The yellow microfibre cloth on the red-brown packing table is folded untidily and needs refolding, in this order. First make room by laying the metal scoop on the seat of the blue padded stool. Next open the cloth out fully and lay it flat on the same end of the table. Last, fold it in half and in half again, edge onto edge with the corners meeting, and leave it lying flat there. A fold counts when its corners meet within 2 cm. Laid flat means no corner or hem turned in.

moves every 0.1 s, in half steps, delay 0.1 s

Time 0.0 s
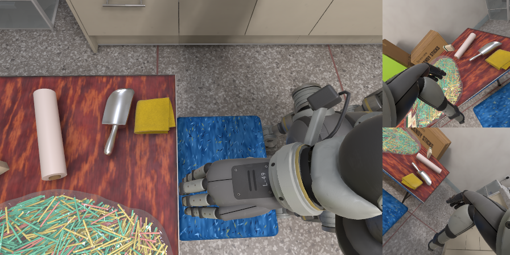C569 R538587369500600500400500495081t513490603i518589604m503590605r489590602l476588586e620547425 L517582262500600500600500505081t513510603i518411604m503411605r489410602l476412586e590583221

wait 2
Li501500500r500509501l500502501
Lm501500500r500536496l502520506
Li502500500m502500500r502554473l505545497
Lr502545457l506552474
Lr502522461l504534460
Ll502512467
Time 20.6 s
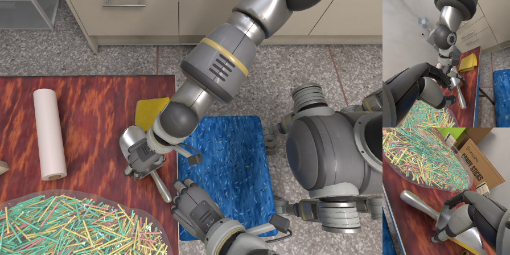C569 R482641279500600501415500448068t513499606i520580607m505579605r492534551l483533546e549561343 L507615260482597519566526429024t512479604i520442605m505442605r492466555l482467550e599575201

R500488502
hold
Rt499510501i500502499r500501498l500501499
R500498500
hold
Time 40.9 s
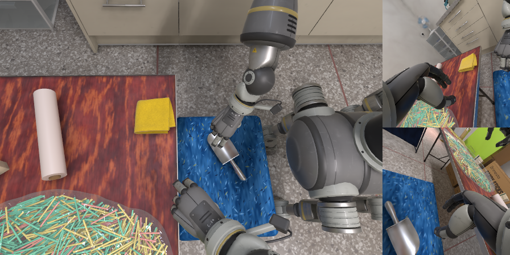C569 R532652305498600503442501419041t513514605i520567605m505568605r492534555l482533550e560563384 L507615260483597519566526429024t512479604i520442605m505442605r492466555l482467550e599576201

R451444512498472504500t500503500i500495500m500495500 L500500500
R443458515500472504500t500504500i500495500m500495500 L499510510502500502500
R437470517500472502500i500495500m500495500 L496520524506500505500
R429484518498474502500t500501500i500499500m500499500 L495528531509500507500
R425494518498474504500t500507498i500496499m500496499r500500499l500500499 L495530533509500509500
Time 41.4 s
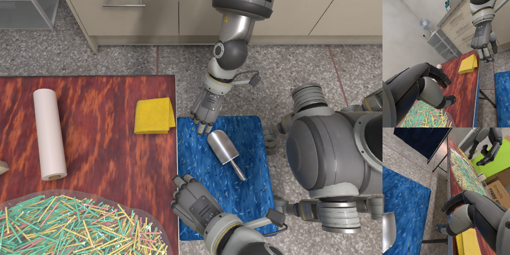C569 R516640309494600501466499406027t513520605i520559605m505559605r492534555l482533550e545541382 L507618263480596522565530430024t512479604i520442605m505442605r492466555l482467550e600577203

R421498519500474504500t500501500i500499500m500498500r500500501l500499500 L495530535509500509500
R419500517500474504500t500506499i500497499m500497499r500499500 L495530535509500507500
R421500517498474504500t501510498i500495499m500495499r500500498l500500498e487508441 L495530533509500507500
R425502516498474504500t500498500i501500500m501500500r499500500l501500500e500532452 L495528533509500507500
R449502514500480502500i500502501m500501501r500500501l500500501e503530468 L498520524506500505500
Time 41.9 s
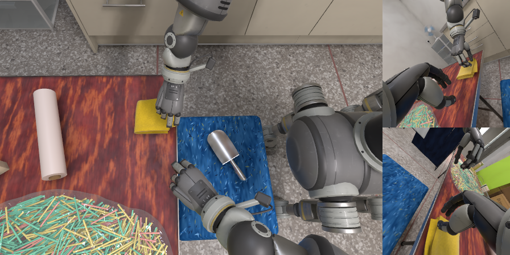C569 R494640314490599497490497401014t513528603i520554604m505555604r492534554l482533549e537534365 L505626272473592529562540433024t512479604i520442605m505442605r492466555l482467550e600582211

R478500506
hold
hold
R495522490
R493546485500500498500e521566466
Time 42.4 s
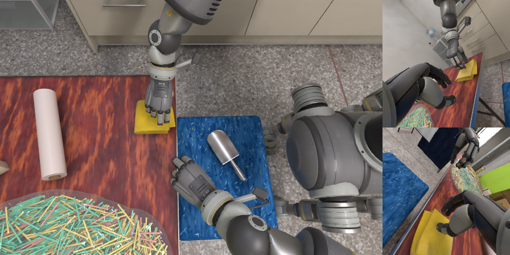C569 R489640315490599497496497400023t513521604i520557606m505557605r492533556l482532550e537538360 L505628275471591531562543434024t512479604i520442605m505442605r492466555l482467550e600584213

R497548486502500496500e525572468
R496534496
R498518498
hold
L498500500
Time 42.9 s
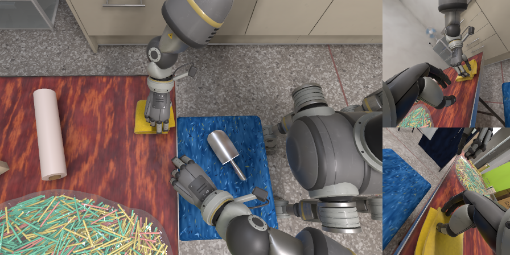C569 R488649312492600498496497400024t513521604i520557606m505557605r492533556l482532550e543552353 L505628275471591531562542434024t512479604i520442605m505442605r492466555l482467550e600583213

Rt500501501i500498500m500498500
Rt500504501i500494500m500495500 L500500500
Rt500505500m500495500
Rt500506500i500494500m500495500
Rt500507500i500494500m500494500
Ri500494500m500494500
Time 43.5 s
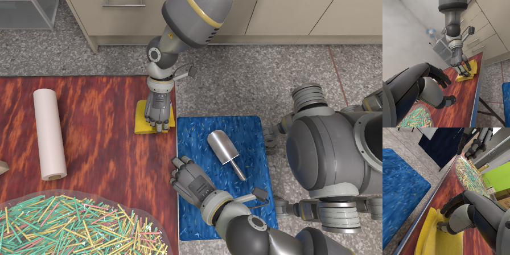C569 R488649312491600498496497400016t513524605i520552606m505552606r492533556l482532550e543552353 L505628275471591531562542434024t512479604i520442605m505442605r492466555l482467550e600583213

Rt500507499i500493499m500494499
Rt500508499i500492499m500494499
Rt500508499i500493499m500494499
Ri500493499
Rt500503499i499493498m500494499
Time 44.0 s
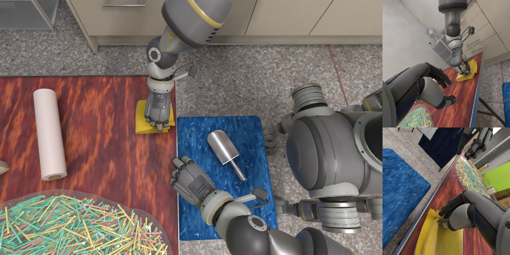C569 R488649312491600498496497400003t512530605i521545606m505546606r492533556l482532550e543552353 L505628275471591531562542434024t512479604i520442605m505442605r492466555l482467550e600583213

Rm500493499
Rt500506499i498497499m500495499
Rt501512497i498495498m499497497r500500499l501500499
Rt502517495i497493497m499495496r500500498l501500498
Rt502520494i497492497m499493496r500500497
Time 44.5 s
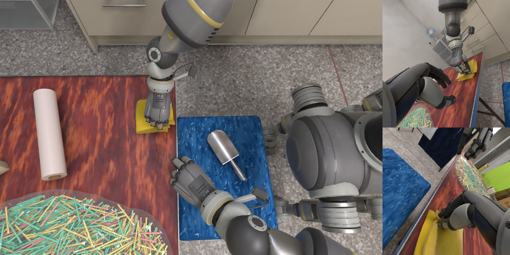C569 R488649312491600498496497400001t512528606i521542605m506543607r492533556l482532550e543552353 L505628275471591531562542434024t512479604i520442605m505442605r492466555l482467550e600583213

R500500500l501500498
R496492504r500500497l501500498
R493482509
R491478511i497491496r500500498l500500498
R493480509r500500498l500500498e496486522
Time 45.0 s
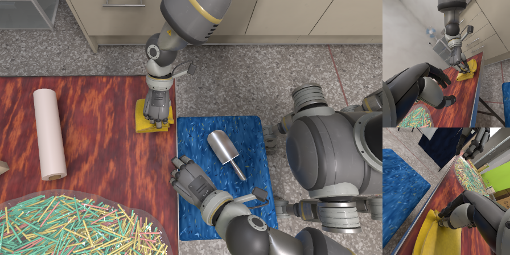C569 R487647313491600498496498400000t512530606i520542605m506543606r492533552l483532547e542550354 L504628275471591531562542434024t512479604i520442605m505442605r492466555l482467550e600583213

R495486506m499493496r500500498e499492516
R498496502r500500498l500500498
Rr500501498l500501498
hold
hold
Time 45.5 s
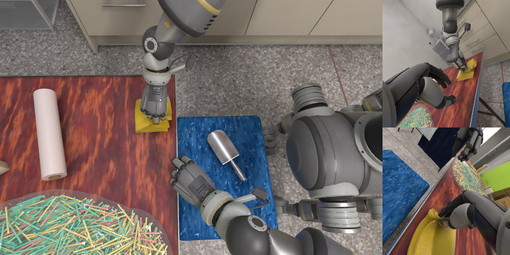C569 R486645315491600498496497400000t512531606i521542606m505542606r492534549l482533544e541548357 L504628274471591531562542434024t512479604i520442605m505442605r492466555l482467550e600583213

R499494506490506499500r499501499l500501499 L499508532507492509500
R497486512482512498500 L495516565514484519500
R495486516478514496500e513516541 L497522581516482521500
R493484515478514496500r500501499l500501500e517520537 L494518575516482521500
R497490514484512495500e514514527 L497518562513484517500e506518552
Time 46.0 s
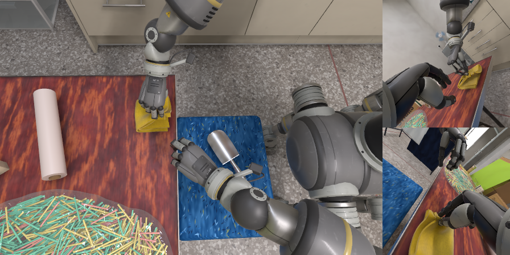C569 R486642317493599485488484402000t512531606i521543606m505541605r491535548l482534543e542549363 L503631288457583536562556445024t512479604i520442605m505442605r492466555l482467550e602588223

R497488510486510497500i497490496r500501499 L498512550511486513500e518522567
R499494506488508497500 L498512546509488511500e534528597
R497494506490506499500 L496514549509488513500e543526635
L497518558511486517500e538512659
L499518556511486515500e520496639
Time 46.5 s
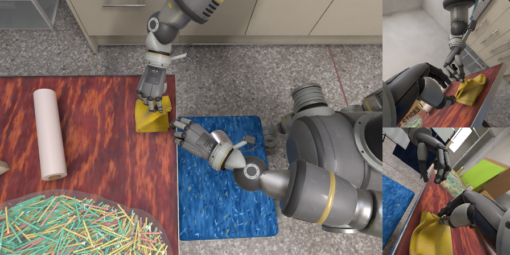C569 R485639319494596474480474406000t511534605i523541605m505539604r491536547l482535543e545552368 L501635303442572538560569460024t512479604i520442605m505442605r492466555l482467550e608595247

L499508532505492510500e506492572
L501502508
hold
hold
L494510521502496504500t500498500i500502500m500502500
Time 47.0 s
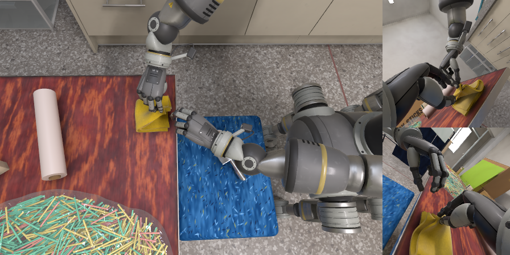C569 R485639319494596474480474406000t511534605i523541605m505540604r491536547l482535543e545552368 L501636309436567537557574466024t512479604i520442605m505442605r492466555l482467550e610594265

R500500500 L487518541505492508500t501496500e473484558
L484518550505492508500t500499500i500501500m500501500e462480551
L483518536502494506500t500498500i500501500m500501500e459482536
L482514526502498504500t500501500e457484520
L479512518e458488508
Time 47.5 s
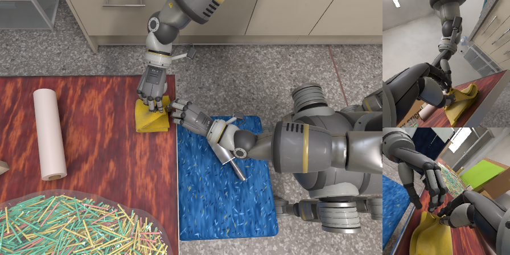C569 R485640319494596474480474406000t511534605i523541605m505540604r491536547l482535543e545552368 L497640318430562536555579472020t513476604i520444605m505444605r492466555l482467550e603590276

R500500500 L477508512e458486504
L479508510e462486501
L486504505e476492500
Le492498499
hold
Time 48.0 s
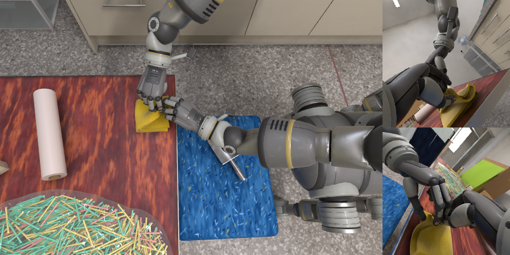C569 R485640319494597475480474406000t511534605i522541605m505540604r491536547l482535543e545552368 L492642321430561536554579472020t513477604i520444605m505445605r492466555l482467550e593587277

Lt500499500i500501500m500501500
Lt500496500i500505500m500504500
hold
Lt500496500i500505500m500504500
Lt500497500i500505500m500504500
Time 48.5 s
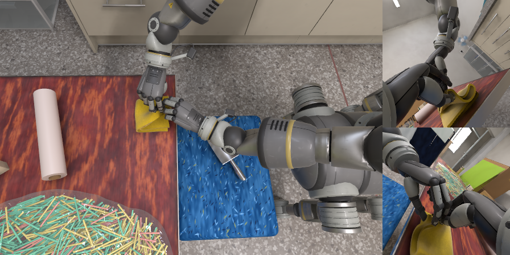C569 R485640319494596474480474406000t511534605i522541605m505540604r491536547l482535543e545552368 L492642320430561536554579472013t513474604i520448605m505448605r492466555l482467550e593587277

Lt500497500i500505500m500504500
Lt500497500i500505500m500505500
Lt500496500i500505500m500505500
Li500505500m500505500
Lt500496500i500506499m500505500
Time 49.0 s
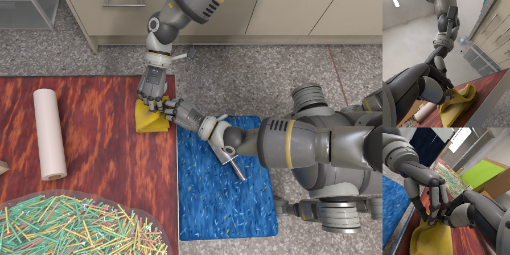C569 R485640319494596474480474406000t511534605i522541605m505540604r491536547l482535543e545552368 L492642320430561536554579472003t513470604i520455606m505453605r492466555l482467550e593587277

Lt500496500i500506498m500505500
Lt500494500m500506500
Lm500506499
Lt501491497i498504498m499504497
Lt501484494i497508497m499508495r500500498l501500498
Lt502480492i496510496m498510494
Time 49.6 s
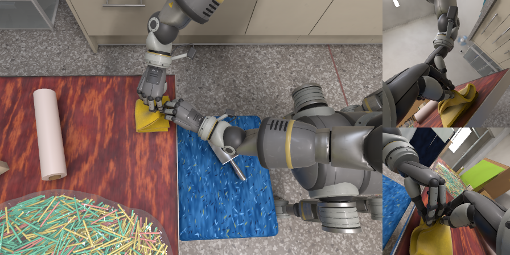C569 R485640319494596474480474406000t511534605i522541605m505540604r491536547l482535543e545552368 L492642320430561536554579472000t512469606i521458605m506457606r492466555l482467550e593587277

Lr500500497
Ll501500498
Lt503483494i496508497m502507496r500500498
Lt503481493i496509496m503508496r500500498l500500498
Lr500500498l500500498
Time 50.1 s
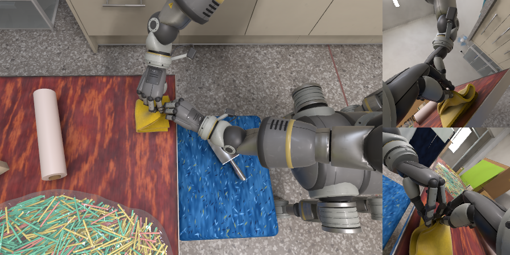C569 R485640319494596474480474406000t511535605i522541605m505540604r491536547l482535543e545552368 L492642321430561536554579472000t511468605i520459605m503459605r492466552l483467547e593587277

Lt503484494i497508496m501507496r500500498
Lt501489496i498506497m498505497r500500498l500500498
Lt500490497i498506498
Lr500499499l500499499
hold
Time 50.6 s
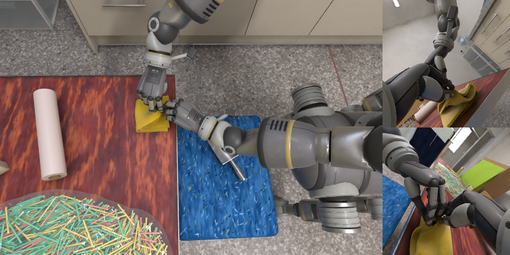C569 R485640319494596474480474406000t511535605i522541605m505540604r491536547l482535543e545552368 L492642320430561536554579472000t512468605i521458606m505458606r492466549l482467544e593587277

R498498502
R495492508 L501502494r499499500l500499500
R493486517 L503504490
R492484519 L505504488e507506485
R490482519 L503502490e507508483
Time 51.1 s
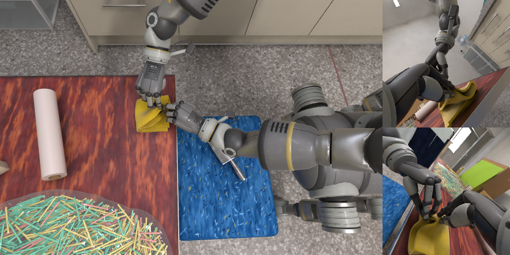C569 R484638321494596474480474406000t511535605i522541605m505540604r491536547l482535543e545551369 L492643319430561536555579472000t512469605i521459605m505458606r491465549l482465544e593587276

R490482519 L503502490e507506485
R491486517 L503502490e505504490
R495492510 Le503502494
hold
hold
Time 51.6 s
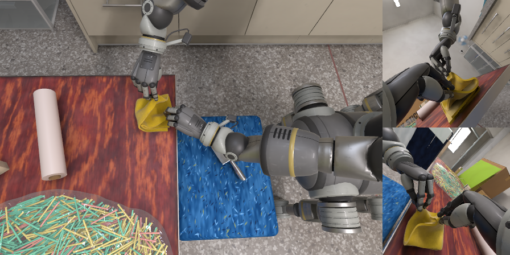C569 R482634325494596474480474406000t511535605i522541605m505540604r491536547l482535543e544549371 L493643317430561536554579472000t512468605i521459605m505458606r491465549l482465544e595589273

hold
hold
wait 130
R498490502498514504500 L486478475496500496500e514512471
R499478506495528508500 L472456452491498493500e519520436
R499470508493532513500 L469446446489500493500e509516419
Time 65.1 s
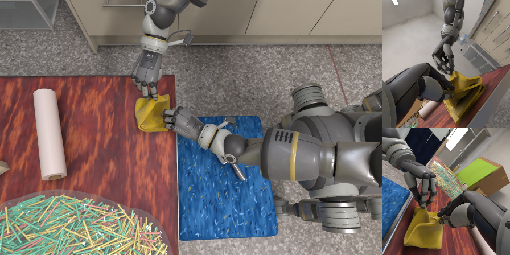C569 R481633325490596474473472408000t511535605i522541605m505540604r491536547l482535543e545547374 L491640313431564534556577470000t512468605i521459605m505458606r491465549l482465544e596590271

R499474508493532513500 L470448450489502491500e495508420
R497474508493532511500 L468448451491500491500
R493468507493532511500t503514495 L464446453491500493500
R484462505493532513500 L462444459491500493500
R476458506493532513500 L459440467491500493500t501489497e425454398
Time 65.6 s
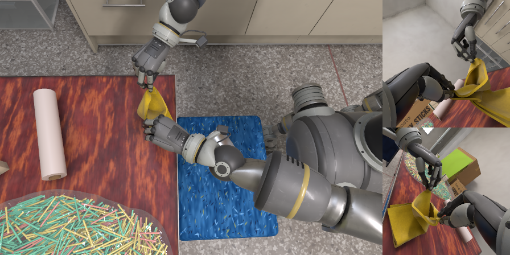C569 R479624327471592474450462422000t511535605i522541605m505540604r491536547l482535543e552546391 L482626299436572528562569463000t512468605i521459605m505458606r491465549l482465544e593591247

R466450507493532511500 L454438478489500493500t501487496i497507497m500506497r500499499e408432403
R458442506493532511500 L450436482491500491500t501485495m500507497l500500499e399414420
R454438502493530513500 L451438488491500491500t502484494i496508497m500508496r500499498e401404442
R454440504493530513500 L451438492489500491500t502483493i496509496e406398460
R458446504495528510500 L455444496491500491500t502481493i496510496m498509495e420402477
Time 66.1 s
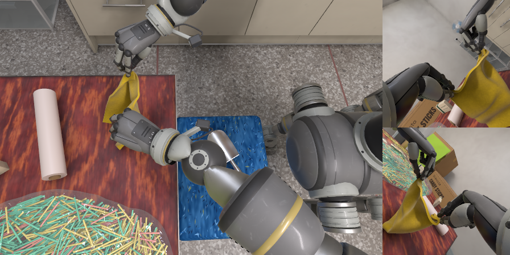C569 R468609329455587479435451442000t511535605i522540605m505540604r491536547l482535543e560552396 L470609294442579521567561457000t513468605i521458605m506458606r491464548l482465543e570572224

R462454503495524508500 L462452497493500493500e429400486
R468460503495520508500 L467460495494500495500t501484494i497509496m499508495e433394494
R482476500499512506500 L481476494t502482493e460428497
R496492498500504502500 L494492497498500498500t502484494m502507496e486474501
Lt501484495i496506498
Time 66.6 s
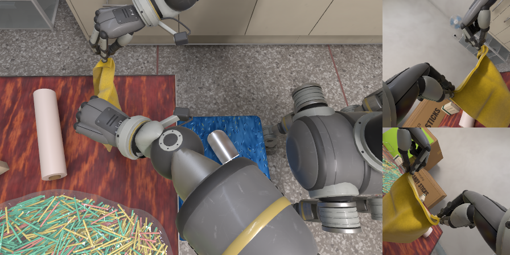C569 R460599329446583485429445456000t511535605i522540605m505540604r491536547l482535543e562558393 L462599292446582517570555455000t513468605i522460605m507459606r491464547l482465543e552547220

L500500502t500489497i497504499m498505498
hold
Li498506498r500500501
Ll501500501
hold
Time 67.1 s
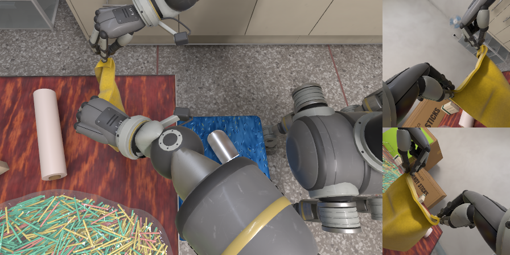C569 R460599329446583484429445456000t511535605i522540605m505540604r491536547l482535543e562559392 L462598292446583516570555455000t513469606i522459605m506459606r491464548l482465543e552547220

hold
hold
hold
hold
hold
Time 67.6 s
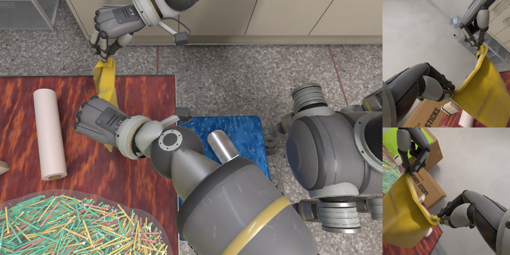C569 R460599329446583484429445456000t511535605i522540605m505540604r491536547l482535543e562559392 L462599292446583516570555455000t513469606i522459605m506459606r491464548l482465544e552547220

hold
hold
hold
hold
hold
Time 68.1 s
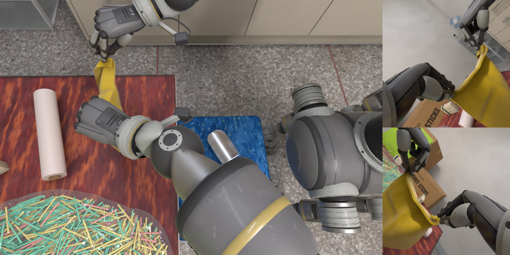C569 R460599329446583484429445456000t511535605i522540605m505540604r491536547l482535543e562559392 L462599292446583516570555455000t513469606i522459605m506459606r491464548l482465544e552547220

hold
hold
hold
hold
hold
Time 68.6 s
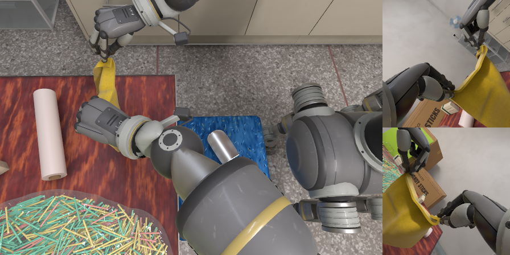C569 R460599329446583484429445456000t511535605i522540605m505540604r491536547l482535543e562559392 L462599292446583516570555455000t513469606i522459605m506459606r491464548l482465544e552547220

hold
hold
hold
hold
hold
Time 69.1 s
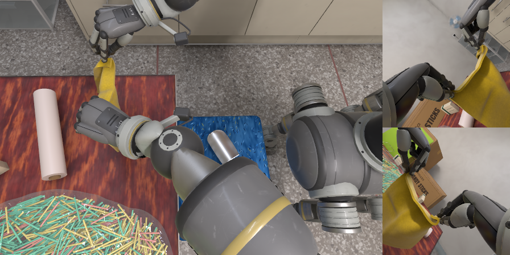C569 R460599329446583484429445456000t511535605i522540605m505540604r491536547l482535543e562559392 L462599292446583516570555455000t513469606i522459605m506459606r491464548l482465544e552547220

hold
hold
hold
hold
hold
